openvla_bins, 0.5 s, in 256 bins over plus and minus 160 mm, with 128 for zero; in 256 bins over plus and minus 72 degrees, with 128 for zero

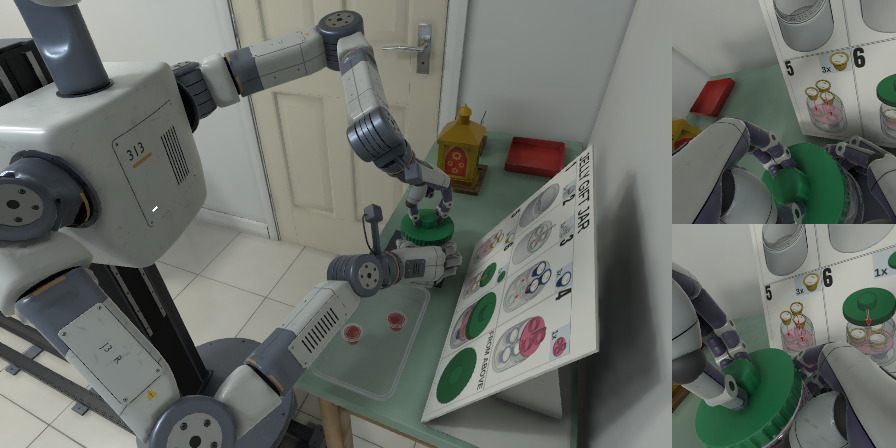R 183 45 821, 26 -18 95, 96 10 -24, 89, tips 14 -7 125, 21 97 125, 4 96 125, -13 91 121, -27 90 109. L 180 -13 800, 7 79 61, -94 27 -23, 27, tips 15 -25 124, 24 -68 125, 7 -67 125, -10 -43 55, -22 -42 51. Base. Camera 602, -8 -78 -61

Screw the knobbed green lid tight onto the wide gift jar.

128 128 128 128 128 128 196 128 128 128 128 128 128 128 128 128 128 128 128 128 128 128 129 130 129 131 158 151 33 128 128 128 128 128 128 128 128 128 128 128 128 128 128 128 128 128 128
